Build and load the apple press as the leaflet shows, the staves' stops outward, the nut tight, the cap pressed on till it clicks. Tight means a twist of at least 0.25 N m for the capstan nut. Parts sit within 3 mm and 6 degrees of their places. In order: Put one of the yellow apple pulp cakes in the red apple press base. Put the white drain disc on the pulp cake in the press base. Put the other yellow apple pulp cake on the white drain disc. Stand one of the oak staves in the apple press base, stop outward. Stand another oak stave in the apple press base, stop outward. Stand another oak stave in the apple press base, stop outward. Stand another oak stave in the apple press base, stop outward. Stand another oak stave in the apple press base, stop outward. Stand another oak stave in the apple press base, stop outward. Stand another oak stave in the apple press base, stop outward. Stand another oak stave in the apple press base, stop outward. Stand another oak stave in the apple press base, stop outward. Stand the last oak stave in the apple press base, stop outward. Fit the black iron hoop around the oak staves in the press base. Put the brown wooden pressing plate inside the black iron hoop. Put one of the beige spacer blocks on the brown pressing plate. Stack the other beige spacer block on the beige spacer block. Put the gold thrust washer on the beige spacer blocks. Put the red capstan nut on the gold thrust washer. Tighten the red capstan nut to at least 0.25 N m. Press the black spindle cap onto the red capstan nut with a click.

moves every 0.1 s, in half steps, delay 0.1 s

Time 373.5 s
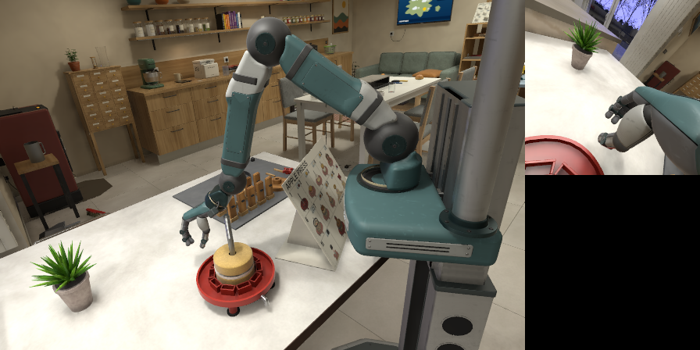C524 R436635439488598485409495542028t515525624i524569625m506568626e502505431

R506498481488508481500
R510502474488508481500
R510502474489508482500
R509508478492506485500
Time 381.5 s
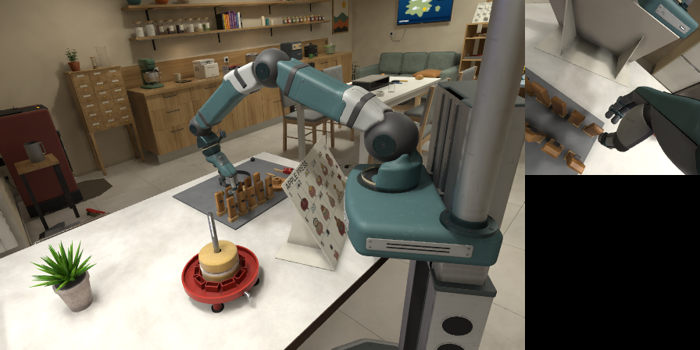C524 R456624502488596523569525432028t515525624i524569625m506568626e503523462

R500524497
R500508497
hold
hold
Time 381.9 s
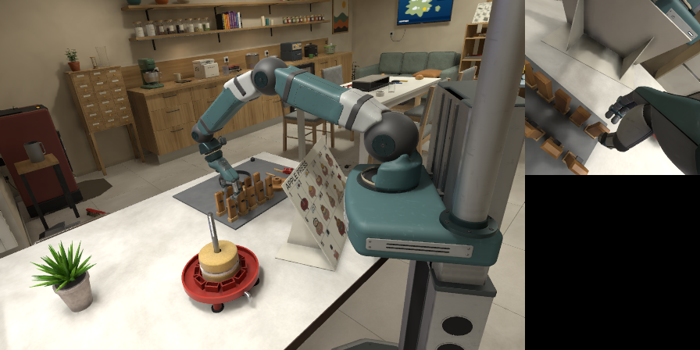C524 R457630503487597520571523434028t515525624i524569625m506568626e502527464

R497516500
R497532500t500505500i500495500m500494500
R499538499
R500532500t500505500i500495500m500494500
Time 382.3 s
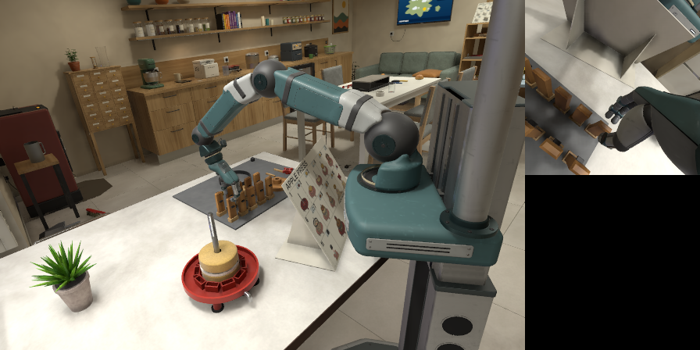C524 R456633503487597521571524434026t515526624i524568625m506567626e501529464

R500518500t500504500i500495500m500494500
Rt500504500i500495500m500494500
Rt500504500i500495500m500494499
Rt500504500i500495500m500494499
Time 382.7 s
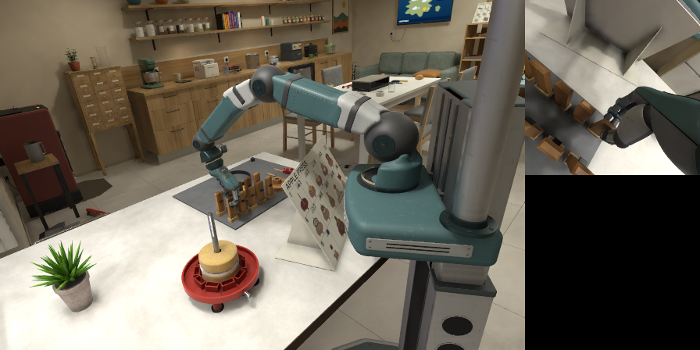C524 R456637503487597521571524434012t515532624i524560625m506559626e500532465

Rt500499500i500495500m500499499
Rt500504499i499499499m500498499
Rt501510497i499498499m500496498
Rt501516495i499497498m500494497
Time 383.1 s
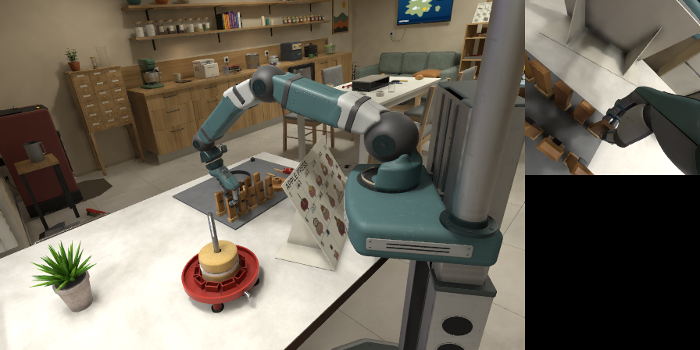C524 R456637503487597521571524434011t515531625i524557626m506557625e500531465

Ri499495498
R500500500i499494498m499493497
hold
hold
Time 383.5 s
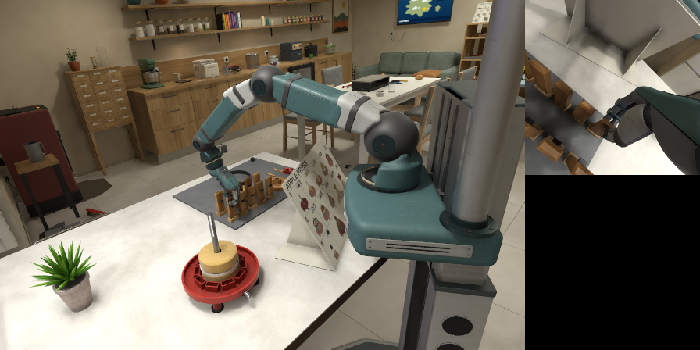C524 R456637503487597521571523434008t515534624i524558625m507557625e500532465

R501494499t501511496
R503488497t501510497i499495499m500494498
R503488497
R503490497t501509498i499496499
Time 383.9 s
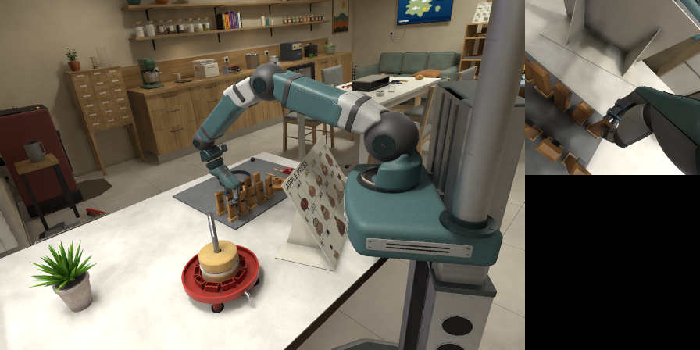C524 R457636502487597521571524434008t515534624i524558626m507557626e501530464

R503490497
R503488497m499495498
R501474499
R503460497
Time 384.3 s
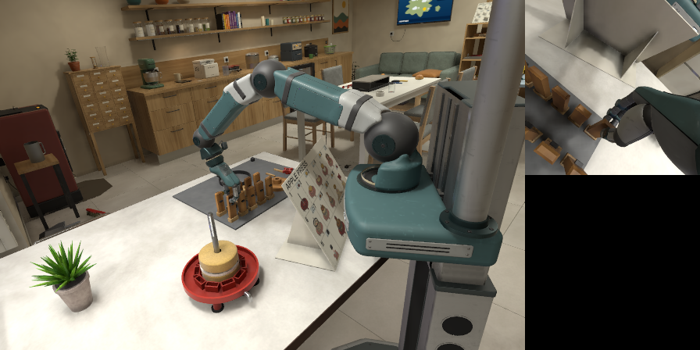C524 R457634502487597521571524434008t515534624i524558626m506557626e501528464

R503450487501500501500t501508498
R507450471503504500500
R511460448507508498500
R514474427508510497500
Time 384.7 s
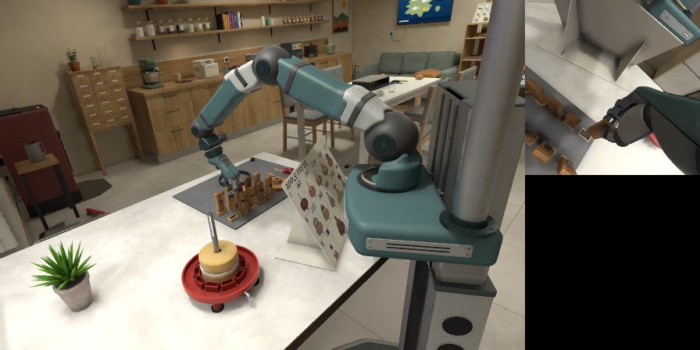C524 R458623498487596523570525433008t515534625i524558626m506557626e504520461

R520476402511512496500
R524474385514514496500
R528472378515512498500
R530470379515512498500
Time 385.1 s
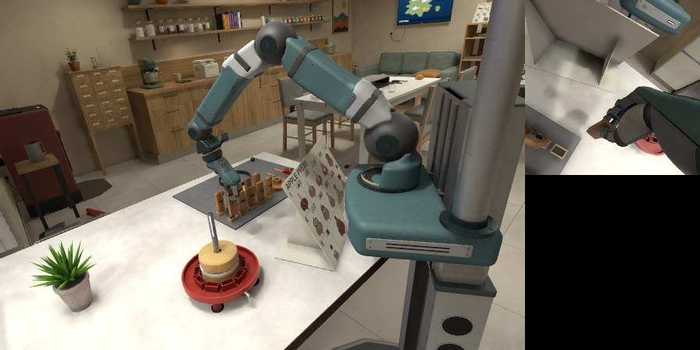C524 R462618476492594533564531430008t515534625i524558626m506557626e507506448

R530470379514510499500
R530472379514508499500
R530472379514508499500
R530470382513506501500
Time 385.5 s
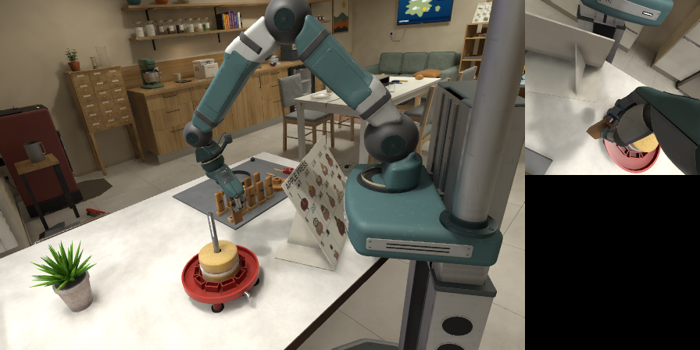C524 R468612449494590544559539429008t515534625i524558626m506557626e513494432

R527472382511504502500
R523474381513502503500
R508480379512502505500
R494486380510502506500
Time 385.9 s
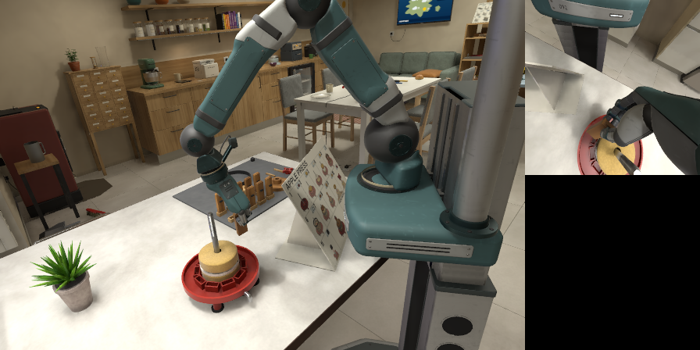C524 R474606422493585553556547432008t515534625i524558626m506557626e520488417

R478492389509502505500
R467498399507504504500
R464504417506506505500
R468512437503506505500
